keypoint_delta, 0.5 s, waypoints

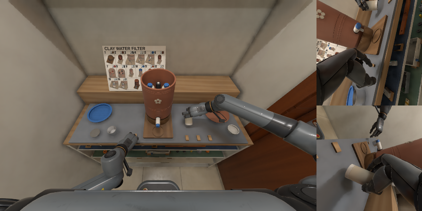R 205 580 407, -21 87 45, -96 -10 -26, 41, tips 17 17 124, 26 73 125, 6 74 125, -14 42 57. L -165 623 238, -30 89 34, -58 11 -81, 20, tips 17 -21 124, 26 -72 125, 6 -44 74, -13 -40 66. Base. Head 0 50. Camera 686, 0 77 64, 100 0 0

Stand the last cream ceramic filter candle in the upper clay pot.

R514518473478453553507459559t501525494i499488498m500488496r500501500 L500500500497500496503499504t500501500i500499500m500500500r500499499 B500500500 E501500
